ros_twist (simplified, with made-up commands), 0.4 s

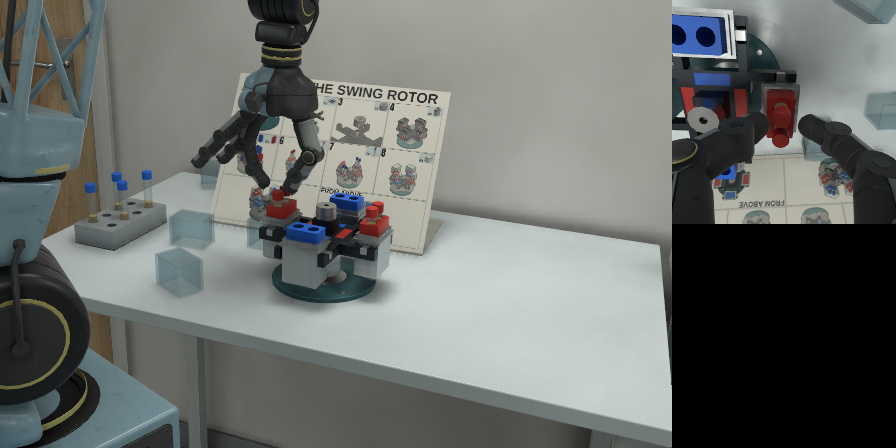R 563 140 165, -1 4 -100, -32 95 4, 25, tips 0 -25 176, 30 124 157, 0 23 178, -30 116 164. Base. Camera -213 -663 514, 70 61 -36, 67 -74 3

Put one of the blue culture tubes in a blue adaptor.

twist: {linear: {x: -0.009, y: 0.107, z: 0.066}, angular: {x: 0.00, y: 0.01, z: -0.29}}
gripper: {position: 0.025}
thumb: {thumb_x: 0.000, thumb_y: 0.000, thumb_z: 0.000}
index: {index_x: 0.000, index_y: 0.000, index_z: 0.000}
middle: {middle_x: 0.000, middle_y: 0.000, middle_z: 0.000}
ring: {ring_x: 0.000, ring_y: 0.004, ring_z: -0.001}
cmd_vel: {linear: {x: 0.000, y: 0.000}, angular: {z: 0.000}}
